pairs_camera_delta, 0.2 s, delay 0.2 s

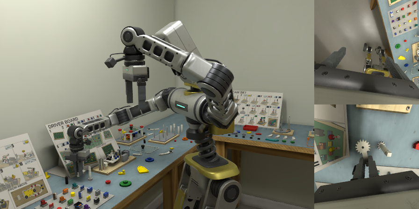R -383 336 1411, 2 98 18, 98 2 -21, 11. L -70 -7 937, 2 98 19, -39 -16 90, 110. Base. Camera 629, -2 -98 -19

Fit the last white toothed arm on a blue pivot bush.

R: position x=+8 y=-82 z=+19 rotation rx=-0.3 ry=-12.9 rz=-2.6 grip=-11 | L: position x=+0 y=+0 z=+0 | base forward=+0 left=+0 turn_left=+0.0
